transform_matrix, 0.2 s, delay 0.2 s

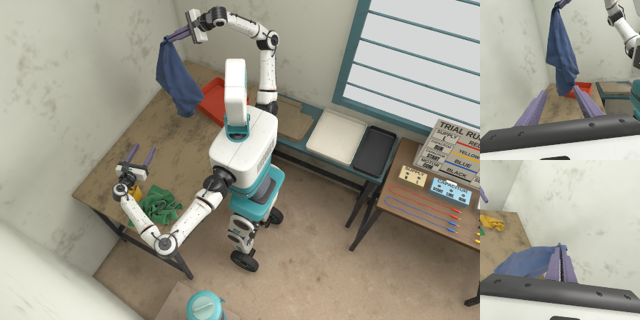R 489 -180 1533, 81 30 -50, 58 -54 61, 4. L 443 212 1226, 26 -95 -17, -96 -27 -1, 70. Base. Camera -423 773 2596, 28 -44 -85, -88 -48 -4
right matrix: 0.085 0.576 0.813 0.489 0.784 -0.542 0.302 -0.180 0.615 0.612 -0.497 1.533; gripper: 0.004
left matrix: 0.040 -0.964 0.262 0.443 -0.170 -0.265 -0.949 0.212 0.985 -0.007 -0.174 1.226; gripper: 0.070
base: 0.000 0.000 0.000

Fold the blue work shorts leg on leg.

right matrix: 0.082 0.573 0.815 0.488 0.784 -0.542 0.303 -0.180 0.616 0.614 -0.494 1.534; gripper: 0.000
left matrix: 0.040 -0.964 0.262 0.443 -0.169 -0.265 -0.949 0.212 0.985 -0.007 -0.174 1.226
